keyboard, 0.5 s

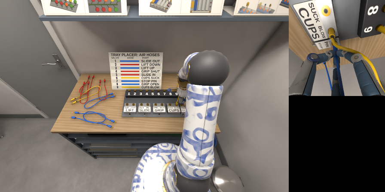R 277 636 496, 26 96 7, 63 -23 74, 4, tips 0 -12 146, 9 2 147, -8 3 147. Base. Head 0 50. Camera 733, 0 77 64, 100 0 0

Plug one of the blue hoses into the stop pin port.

> w1 x4 thumb 0 -2 4 index -6 9 0 middle -1 3 2
